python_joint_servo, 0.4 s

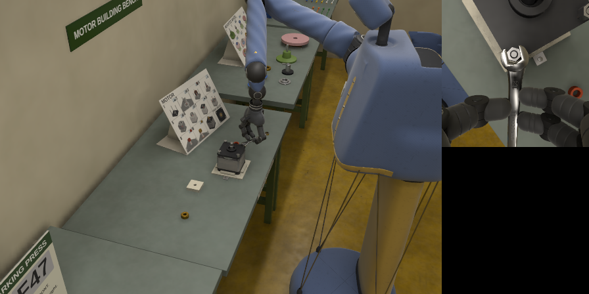R joints 110 32 -126 136 -63 -8 -128, 522 -157 114, 5 -4 -100, 72 -69 7, 6, tips 0 -16 159, 15 13 161, -15 13 160. Torso joints 753. Base. Camera 417 1676 1319, 11 -82 -56, -99 -14 0
arm.servo_j([1.921, 0.550, -2.204, 2.374, -1.105, -0.141, -2.238])
arm.gripper.move(0.006)
arm.move_thumb(0.000, -0.016, 0.159)
arm.move_index(0.015, 0.013, 0.161)
arm.move_middle(-0.015, 0.013, 0.160)
torso.move(0.753)
base.move(0.000, 0.000, 0.000)

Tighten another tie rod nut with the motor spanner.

arm.servo_j([1.904, 0.481, -2.170, 2.379, -1.123, -0.106, -1.604])
arm.gripper.move(0.000)
arm.move_thumb(0.000, -0.005, 0.152)
arm.move_index(0.015, 0.003, 0.155)
arm.move_middle(-0.015, 0.004, 0.155)
